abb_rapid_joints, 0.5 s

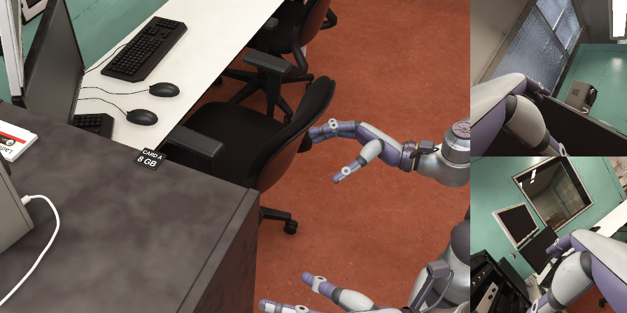R joints -41 -19 130 78 -55 -13, 401 -208 1215, 87 42 -27, 47 -87 16, 103, tips 17 -8 137, 28 111 138, 5 113 138, -17 112 134. L joints -42 -13 114 67 -53 -28, 447 191 1338, 91 -38 -18, -42 -76 -49, 106, tips 17 12 136, 28 -115 137, 5 -116 138, -18 -116 134. Camera 465 514 1953, 12 -67 -73, -98 -18 0
T_ROB_R: MoveAbsJ [-40.9,-19.1,130.4,77.8,-55.2,-12.7], vmax, fine, tool0;
T_ROB_R: g_MoveTo 103.1;
T_ROB_R: Set_thumb [16.5,-7.8,136.8];
T_ROB_R: Set_index [28.0,110.9,138.4];
T_ROB_R: Set_middle [5.5,112.7,137.8];
T_ROB_R: Set_ring [-17.3,111.9,133.9];
T_ROB_L: MoveAbsJ [-42.3,-13.3,113.9,66.9,-52.5,-28.1], vmax, fine, tool0;
T_ROB_L: g_MoveTo 105.6;
T_ROB_L: Set_thumb [16.5,12.1,135.8];
T_ROB_L: Set_index [28.4,-114.9,137.3];
T_ROB_L: Set_middle [5.5,-115.6,137.8];
T_ROB_L: Set_ring [-17.6,-116.1,133.8];

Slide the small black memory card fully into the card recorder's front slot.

T_ROB_R: MoveAbsJ [-32.5,-12.7,126.7,52.6,-41.4,-9.9], vmax, fine, tool0;
T_ROB_R: g_MoveTo 86.2;
T_ROB_R: Set_thumb [16.7,1.5,136.9];
T_ROB_R: Set_index [27.6,103.1,138.2];
T_ROB_R: Set_middle [5.5,102.9,137.8];
T_ROB_R: Set_ring [-16.9,102.4,133.9];
T_ROB_L: MoveAbsJ [-42.3,-13.3,113.9,66.9,-52.4,-28.1], vmax, fine, tool0;
